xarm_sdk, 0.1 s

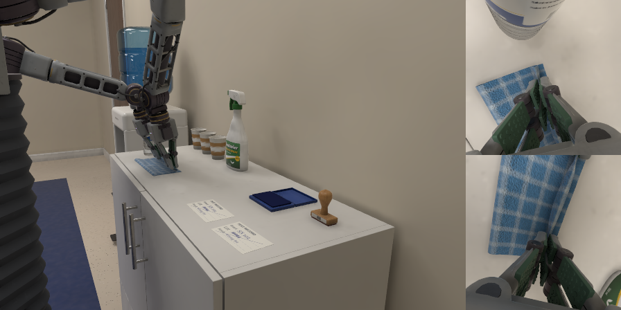R 546 -337 31, 15 -15 -98, 71 -67 21, 3. L 650 -230 31, 22 -21 -95, 68 -67 30, 3. Camera -513 -877 352, 93 28 -24, 29 -96 0
right.set_servo_cartesian([546.3, -337.2, 31.1, 167.7, 0.0, 46.9])
right.set_gripper_position(26)
left.set_servo_cartesian([649.8, -230.0, 31.3, 162.5, -0.4, 45.7])
left.set_gripper_position(20)

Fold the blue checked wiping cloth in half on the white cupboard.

right.set_servo_cartesian([546.1, -337.2, 31.2, 167.7, 0.0, 46.9])
right.set_gripper_position(50)
left.set_servo_cartesian([648.2, -228.1, 32.7, 162.5, -0.4, 45.7])
left.set_gripper_position(34)
